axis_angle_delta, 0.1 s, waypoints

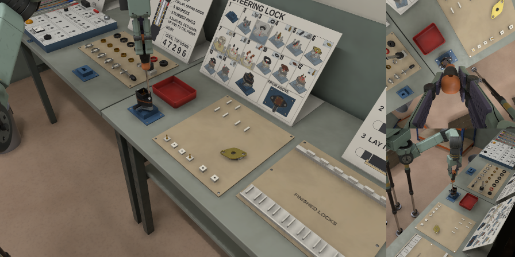R 662 -50 255, 0 0 -100, -63 -77 0, 31. Base. Camera 154 -678 682, 55 49 -68, 66 -75 0

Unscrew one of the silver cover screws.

position: -0.1 0.0 0.1; rotation: 0.00 0.00 -1.00 54.7; gripper: 2.2
base: 0.0 0.0 0.0
